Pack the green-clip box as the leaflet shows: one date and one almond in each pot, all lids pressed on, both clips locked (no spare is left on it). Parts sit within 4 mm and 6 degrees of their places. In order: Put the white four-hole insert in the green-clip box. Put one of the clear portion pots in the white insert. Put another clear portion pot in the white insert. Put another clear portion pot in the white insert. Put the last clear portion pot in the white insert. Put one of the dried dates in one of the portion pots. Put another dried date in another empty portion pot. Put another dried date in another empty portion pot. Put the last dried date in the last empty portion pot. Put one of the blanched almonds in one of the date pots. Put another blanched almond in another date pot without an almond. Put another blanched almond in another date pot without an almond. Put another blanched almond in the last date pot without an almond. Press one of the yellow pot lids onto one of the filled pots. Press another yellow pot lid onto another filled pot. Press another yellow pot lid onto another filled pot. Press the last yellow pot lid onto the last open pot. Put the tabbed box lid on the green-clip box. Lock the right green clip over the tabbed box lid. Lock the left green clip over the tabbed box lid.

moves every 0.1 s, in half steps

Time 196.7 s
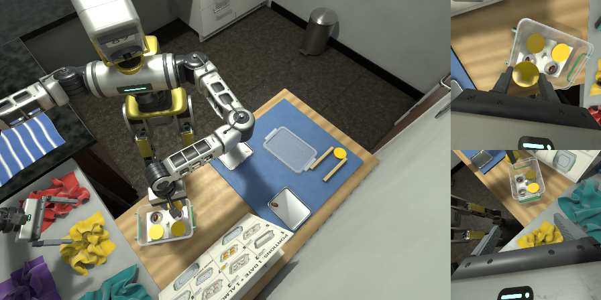C563 R382690281570571512518500402110e313651340 L453707298504599489403501475052e510657349

L410500477498512502500
L419502479498512502500
L431514483500508500500
L446524486500504500500
L467532490
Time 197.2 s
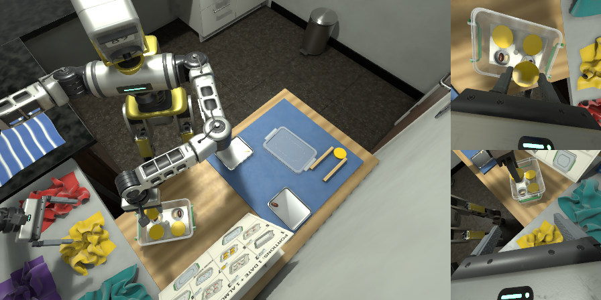C563 R382690281570571512518500402110e313651340 L435710293503599489402500482052e493657342

L487536494
L496532499
L498522502
L500512502
hold
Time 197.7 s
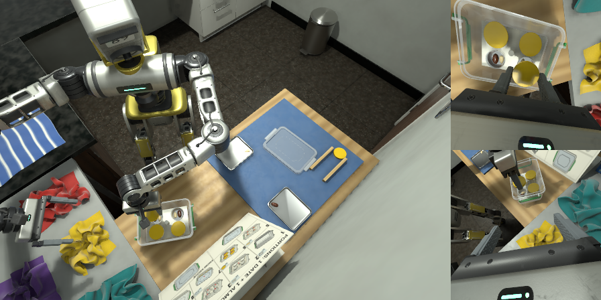C563 R382690281570571512518500402110e313651340 L434716293502599488402500482052e491661341

hold
hold
L500510500
L498524498
L498534498
L500534498
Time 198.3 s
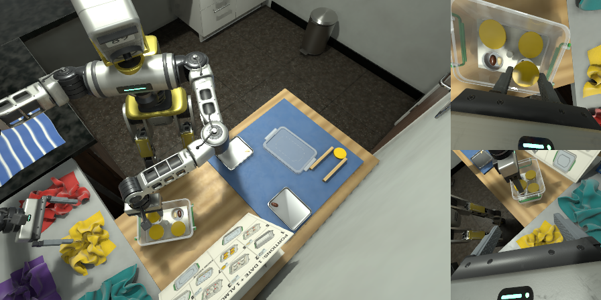C563 R382690281570571512518500402110e313651340 L434721293502599488402500482052e491663341

L500532500
L500528500
L500522500
L500516498
L500512500
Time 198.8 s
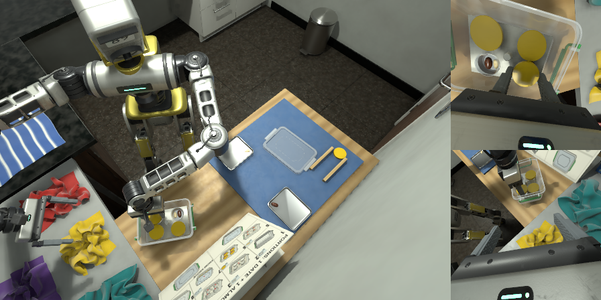C563 R382690281570571512518500402110e313651340 L434727293502599488402500482052e491666341

L500510500
L500510500
L500510500
L500512502
L500514500
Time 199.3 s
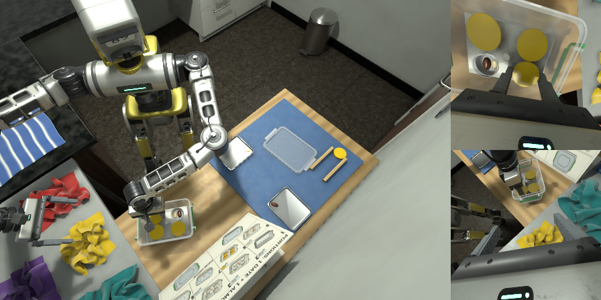C563 R382690281570571512518500402110e313651340 L434730293502599488402500482052e490668341

L500514500
L500514500500502500500
L500514502
hold
hold
L500506502
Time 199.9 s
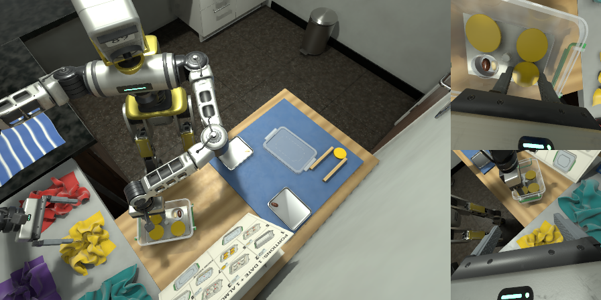C563 R382690282570571512518500402110e313651340 L434730293502599487402500483052e491668341

L500500502
L500494502
L500490502
L500486500
L500490500
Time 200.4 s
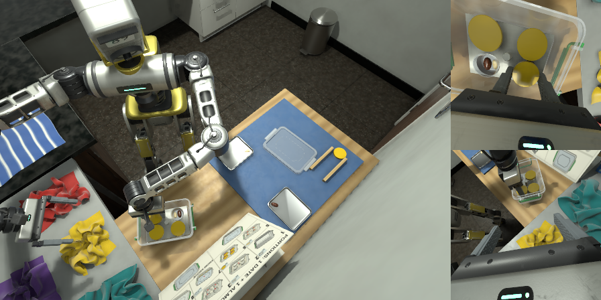C563 R382690281570571512518500402110e313651340 L434728293502599488401500483052e491667341

L500494500
hold
hold
hold
L500506500
L500512500
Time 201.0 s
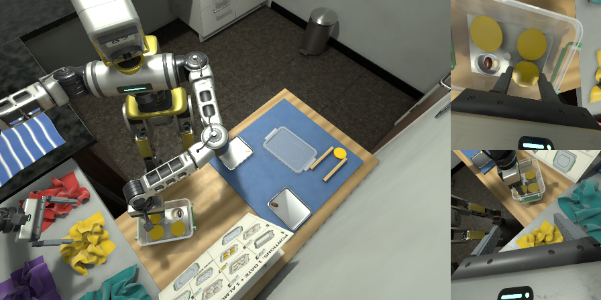C563 R382690281570571512518500402110e313651340 L434728293502599488401500483052e491667341

L500512500
L498510500
hold
L500504502
hold
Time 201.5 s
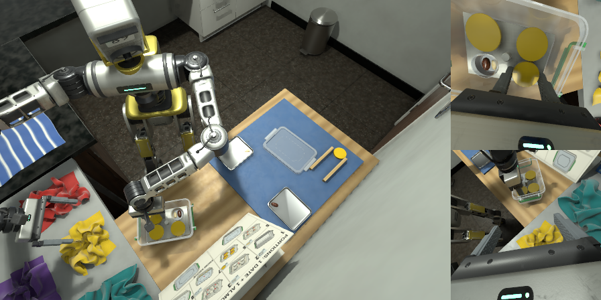C563 R382690281570571512518500402110e313651340 L433730293502599488401500483052e491668341

hold
hold
L500504500502498500514
L500504500502498500511
L500502500500500500500
hold
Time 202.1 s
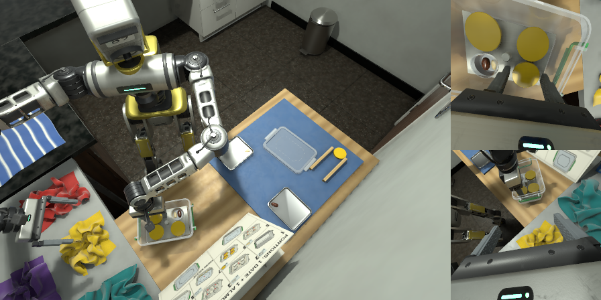C563 R382690281570571512518500402110e313651340 L433730293502599488402500482063e491668341

hold
hold
L500484500
L500464500
L500442500
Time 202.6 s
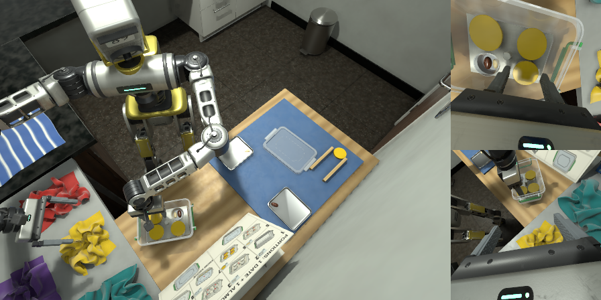C563 R382690281570571512518500402110e313651340 L433727293502599488402500482063e491666341

L505428503500500500503
L526424509500498500500
L551430519500496500500
L574456526500492498500
L590482531498490498500
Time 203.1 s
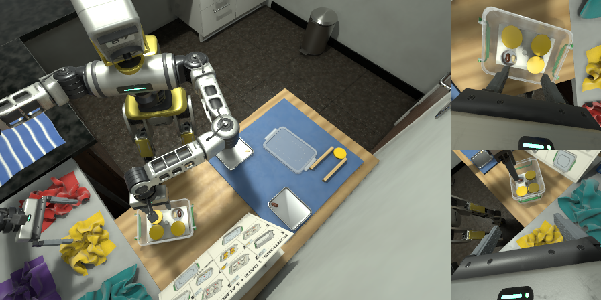C563 R382690281570570512518500402110e313651340 L443709297503599487402500479066e501658345

L598498532498490498500
L600502533498490498500
L600504533498490498500
L598504534498490498500
L598504534500490500500
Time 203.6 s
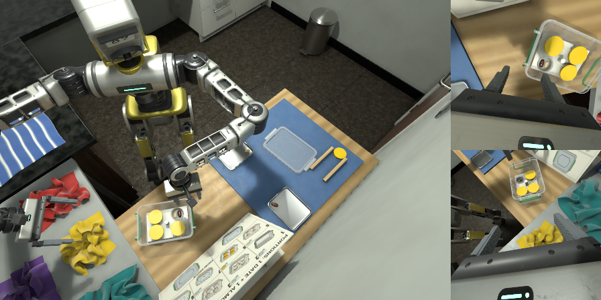C563 R382690281570570512518500402110e313651340 L469709305505599484405500470066e523658359

L598502534500492500500e562496569
L598502534498492498500
L596502534498490498500
L597504538498490498500
L595504538498490498500
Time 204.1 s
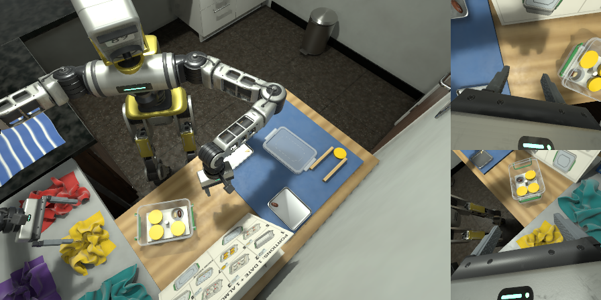C563 R382690281570570512518500402110e313651340 L495710315507598483407500462066e538659379

L594502541498488498500
L592502541498486498500
L594504543497486496500
L594506545497486496500
L595506547498486498500
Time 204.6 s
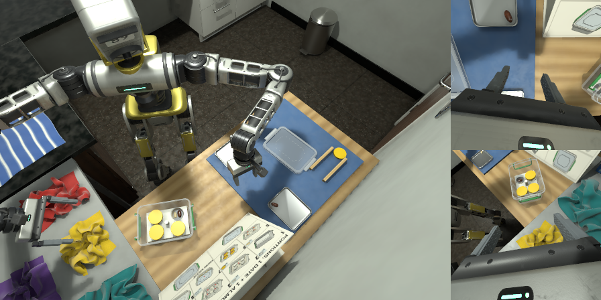C563 R382690281570570512518500402110e313651340 L520711326511598481412500452066e545660402

L594504545498486498500
L594504545498486498500
L592504545497486496500
L591504547497486496500
L591504547498486498500e495506556
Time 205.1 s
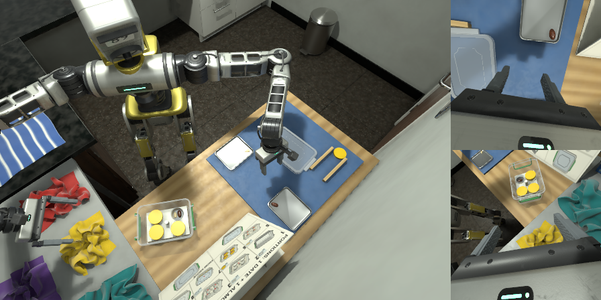C563 R382690281570570512518500402110e313651340 L545712338515597480419500441066e546660421

L593506547498486498500
L592506545497486496500
L594504543497486496500
Re500500498 L596504540498486498500e494504524
L597506536500488498500
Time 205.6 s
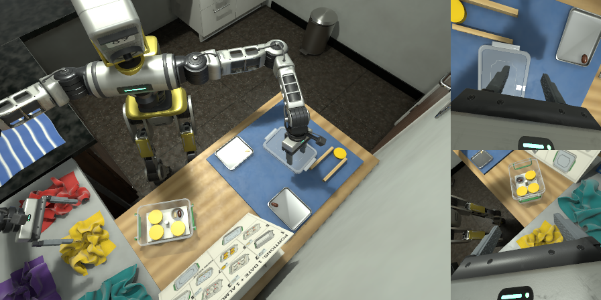C563 R382690281570570512518500402110e313652340 L570714350519596480428500431066e544661432

L598506534500488498500
L598508532500488498500
L599506529497488496500
L601506527497488496500
L599506528500488498500
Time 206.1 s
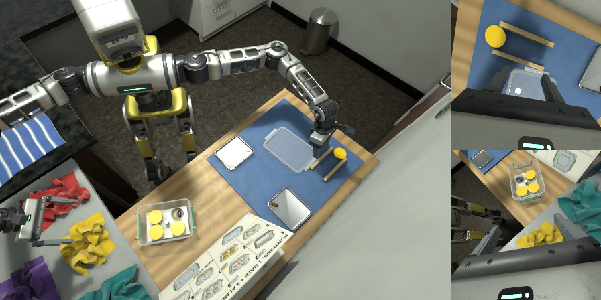C563 R382690281570571512518500402110e313652340 L597715359522596481436500423066e545661429

L595506526500488498500
L590510525499488496500
L577520520499490496500
L562530512500494498500
L542538504
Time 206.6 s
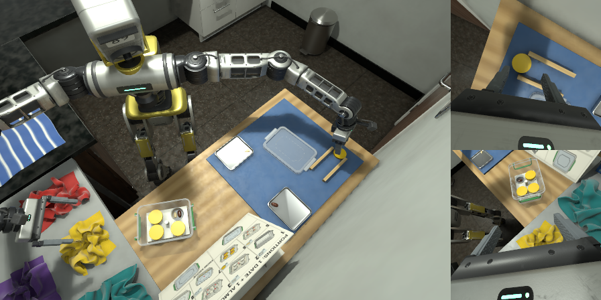C563 R382690281570571512518500402110e313652340 L619720365525595483443500418066e546662416

L526540497
L513536495
L507526497
L504514499
hold
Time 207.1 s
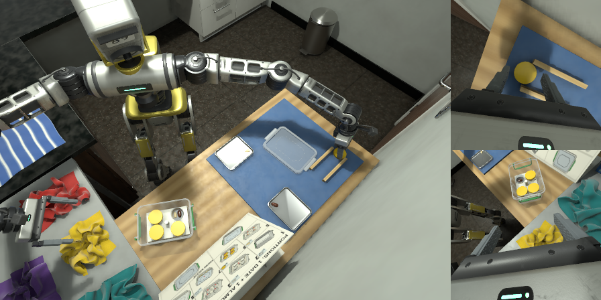C563 R382690281570571512518500402110e313652340 L623728364525595483443500418066e546664408

hold
hold
L500510498
L498520498
L498526498
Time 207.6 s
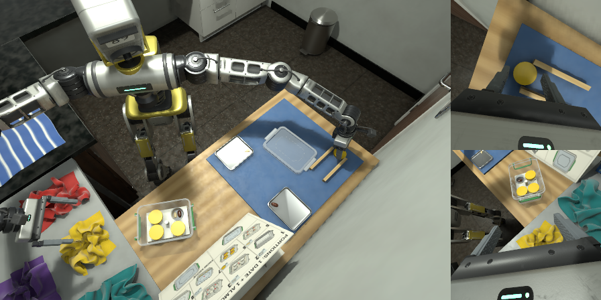C563 R382690281570571512518500402110e313652340 L622730364525595483443500418066e546665408

L500524498
L500520498
L500514498
L500508500
hold
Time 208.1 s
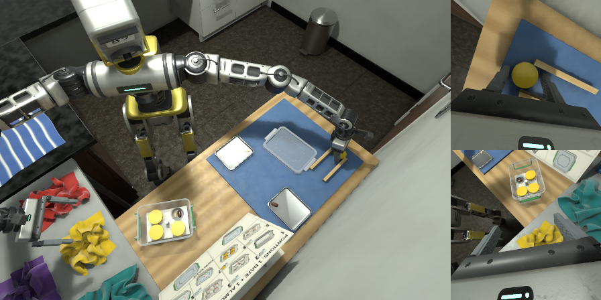C563 R382690281570571512518500402110e313652340 L622734364525595483443500418066e546667406

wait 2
L500500500500500500460
L500500500500500500460
L500500500500500500460
L500500500500500500490
L500500500500498500490
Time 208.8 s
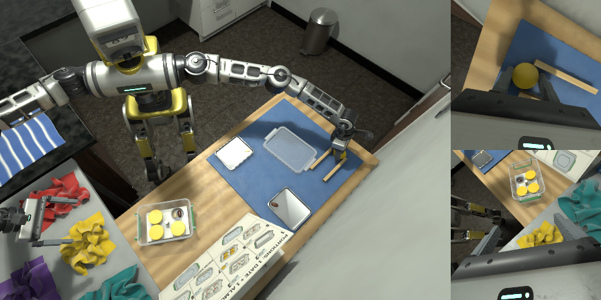C563 R382690281570571512518500402110e313652340 L622734364525595483443500418052e546667406

L500500500500498500490
L500500500500500500500
hold
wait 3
L500482500
L498462500
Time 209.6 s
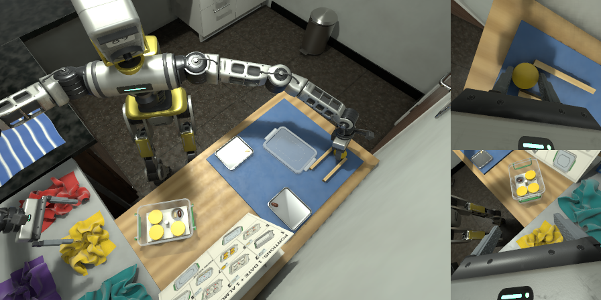C563 R382690281570571512518500402110e313652340 L622732364525595483443501418052e546666406

L492442500
L483432495
L457436488500506500500
L429450481500512500500
L410468477500514500500
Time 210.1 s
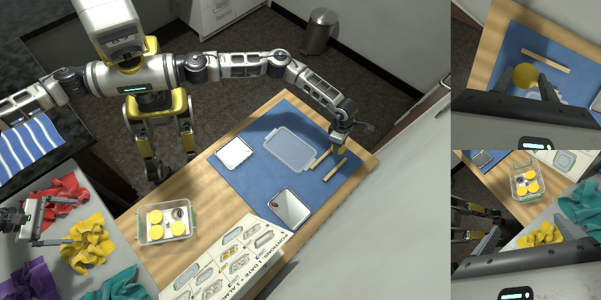C563 R382690281570570512518500402110e313652340 L611717361525595482439501421052e546661420

L402480476500514502500e491502559
L399486473500514502500
L401488472500514502500
Re498498500 L399488473500514502500e495504525
L399490473500514502500
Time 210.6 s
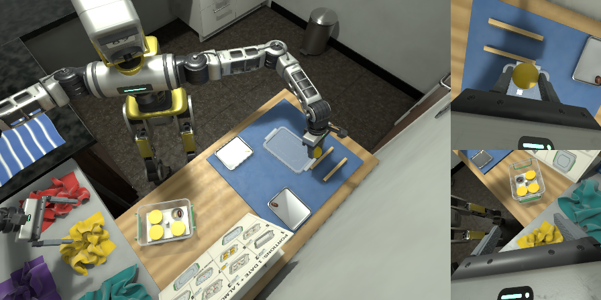C563 R382690281570571512518500402110e313652340 L585712354523595479430501429052e544662432

L401490471498512502500
L400494469500512502500
L401492464500514502500
L404494460500516502500
L406494455500516502500
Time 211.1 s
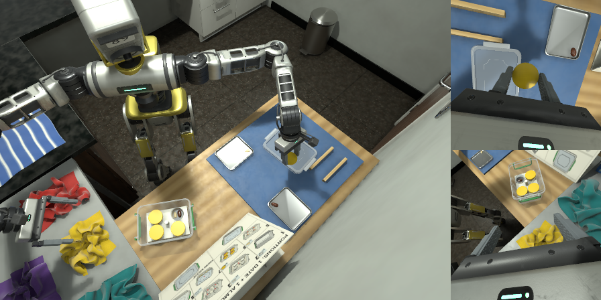C563 R382690281570571512518500402110e313652340 L559710345520595476421501438052e544661431

L405496453500514502500
L403496454500514500500
L406496455500514500500
L406494455500514502500
L406496455500514502500
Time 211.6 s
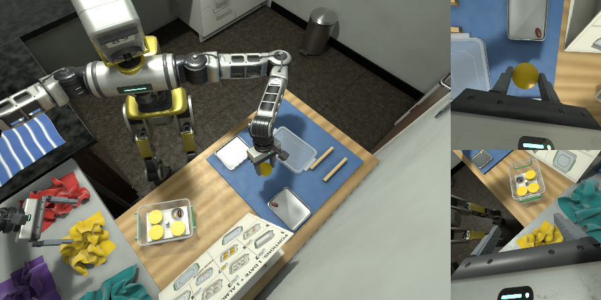C563 R382690281570571512518500402110e313652340 L534709333516595474414500449052e546661418

Re500502500 L406496455500514500500e500488429
Re502494500 L406496455500514500500
L407492453500514500500
L406496455500514500500e486488417
L406494455500514500500
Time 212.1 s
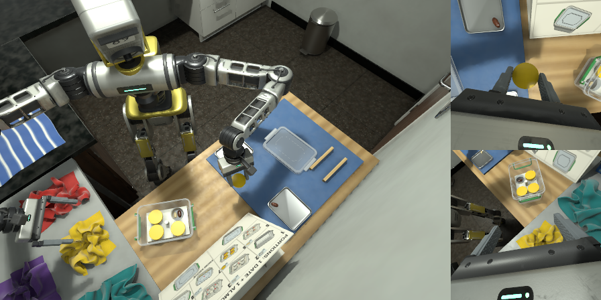C563 R382690281570571512518500402110e313651340 L509708321513595472408501460052e544658397

L406494455500514502500
L406496455500512502500
L406496457498510500500
L404498460498512500500
L404496460500512500500e448488421
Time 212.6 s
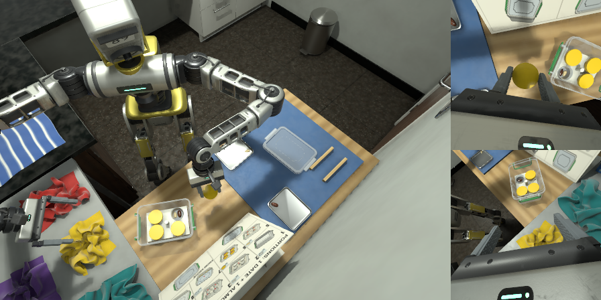C563 R382690281570571512518500402110e313651340 L483707309510595471404501471052e535657374

L406496457500512500500
L406498459498512500500
L411500462498510502500
L420500465500510502500
L431510471500510500500
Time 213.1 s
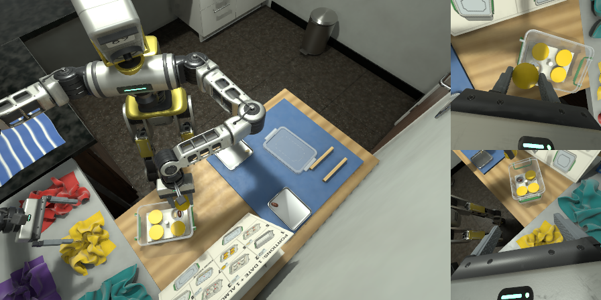C563 R382690281570571512518500402110e313651340 L460706299507595470402501480052e519655356

L444522476
L466532484498504500500
L486536491
L495532497
L498522500
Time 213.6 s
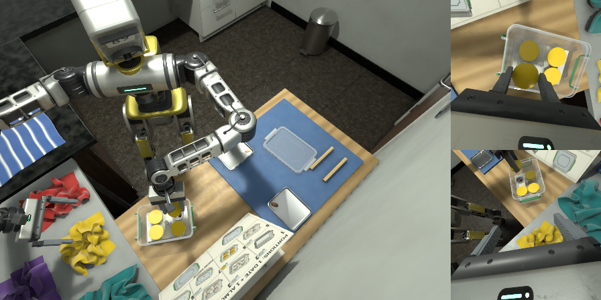C563 R382690281570571512518500402110e313651340 L454714296506595469402500483052e512659350

L500512502
hold
hold
hold
L497512496
L497524496e495504497
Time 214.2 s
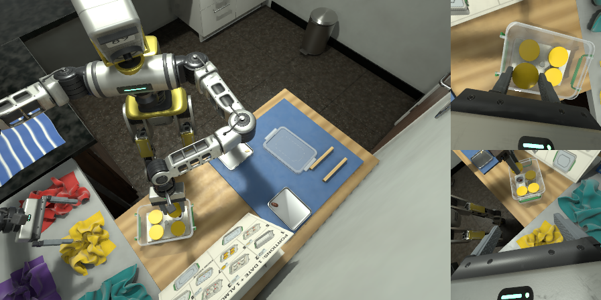C563 R382690281570571512518500402110e313651340 L454717296506595470401500483052e512660350

L497532496
L500534498
L498534500
L500528500
L500522500
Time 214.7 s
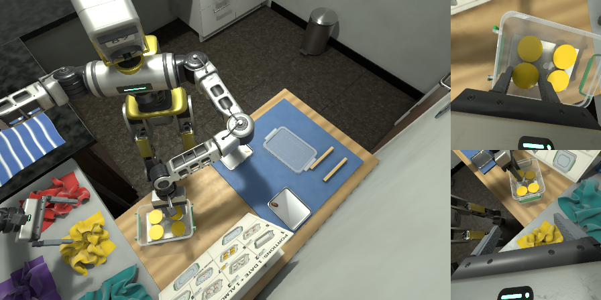C563 R382690281570571512518500402110e313651340 L453725296506595470401501483052e511663350

L500518500
L500512500
L500510500
L500510500
L498510500
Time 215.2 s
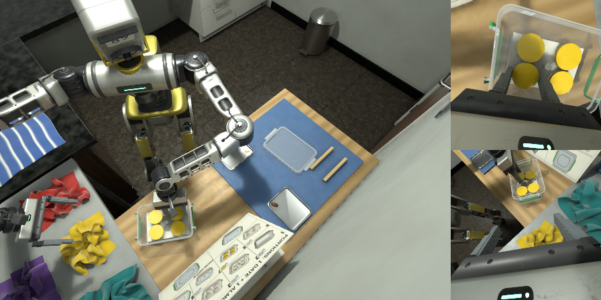C563 R382690281570571512518500402110e313651340 L453729296506595470401500483052e511665350

L498508500
L500508500
L500510500
L500512500
hold
L500512500
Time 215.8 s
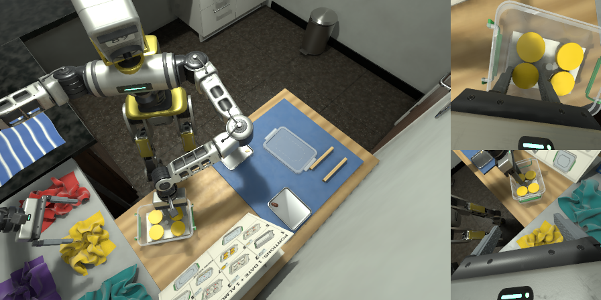C563 R382690282570571512518500402110e313651340 L453730295506595469402500483052e511666350

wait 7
L500504500
L500498500
L500494500
L500488500
L500486500
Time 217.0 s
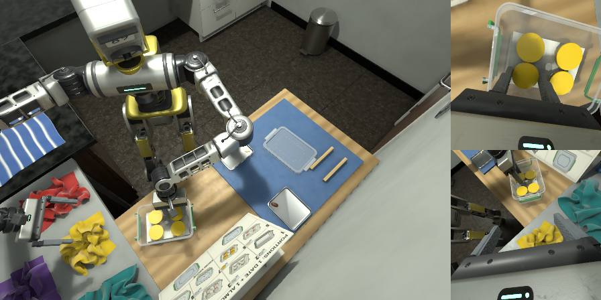C563 R382690281570571512518500402110e313651340 L453728295506595469401500483052e510666350

L500488500
hold
hold
hold
L500506500
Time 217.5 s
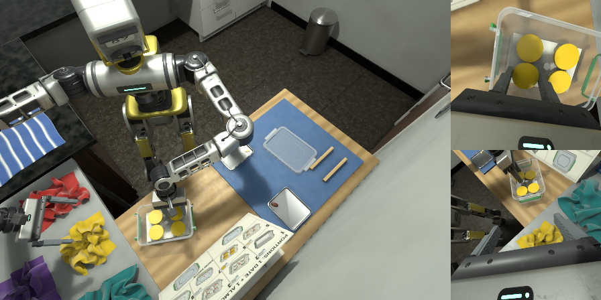C563 R382690281570571512518500402110e313651340 L453727295506595469401500483052e511665350

L500514500
L500514500
L500510500
L500506500
hold
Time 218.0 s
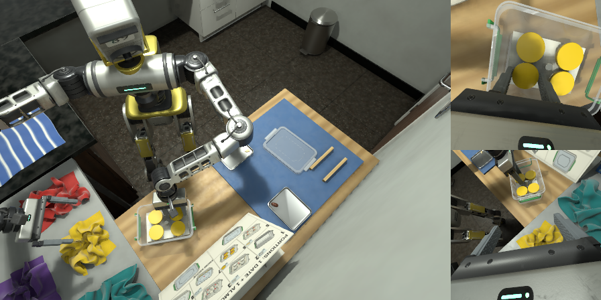C563 R382690281570571512518500402110e313651340 L453730295506595469402500483052e510666350

hold
L500502500500500500514
L500502500500500500511
hold
hold
L500500500
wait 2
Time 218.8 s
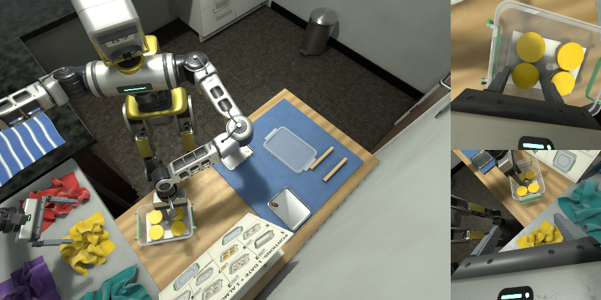C563 R382690281570571512518500402110e313651340 L453730295506595469401500483063e510666350

L500482500
L500462502
L502442502
L505430503502498500525
L523424514502496502500
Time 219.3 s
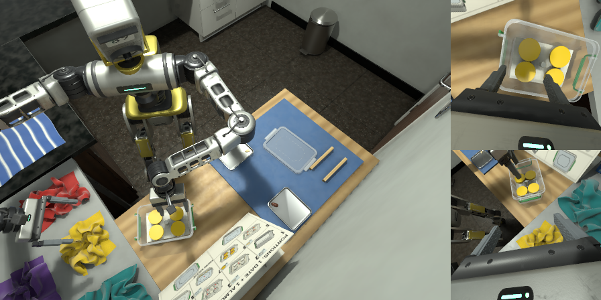C563 R382690281570570512518500402110e313651340 L454717296506595470402500482089e512661350

L544430528504494501500
L566458544509490502500e555476542
Re500504500 L578486554511488502500
L587502558511486502500e565498563
L587504558511486504500
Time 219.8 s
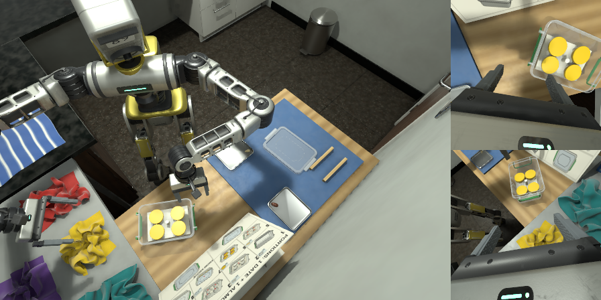C563 R382690281570570512518500402110e313651340 L473709309506597477404500472088e526657362

L587502558511486504500
L587504558511486502500
L587504558511486502500
L583506561511486502500
L582506564509486502500
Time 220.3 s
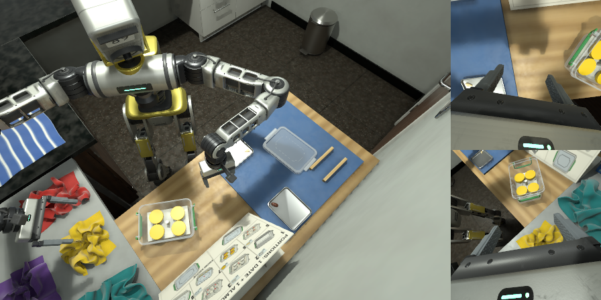C563 R382690281570570512518500402110e313651340 L496710325506599487408500460088e540658383

L578504566507488503500
L577504569507488503500
L575506571506486501500
L575508573504486501500
L575508573505486503500
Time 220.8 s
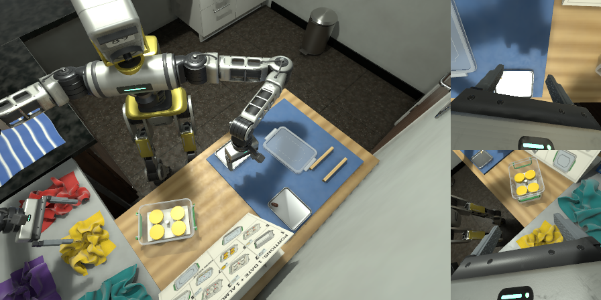C563 R382690281570570512518500402110e313651340 L516712344505600492414500449088e546660410

L576508575505486503500
L573506573507486503500
L570506576507486503500e485508589
L568508576507486503500
Re500500500 L563510581504486501500e472512585
